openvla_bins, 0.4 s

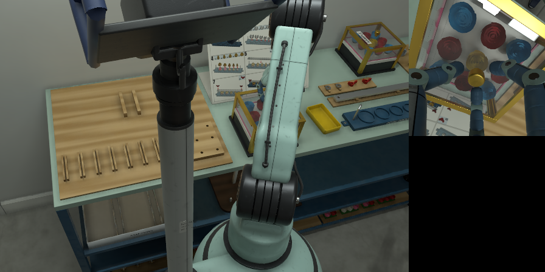R 222 -113 1289, -5 66 75, -96 18 -22, 38, tips 0 -28 146, 24 13 146, -23 13 146. Base. Camera 1030, 7 -65 -75

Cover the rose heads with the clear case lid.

128 127 127 128 128 128 90 128 125 128 130 129 128 126 130 128 128 128 128
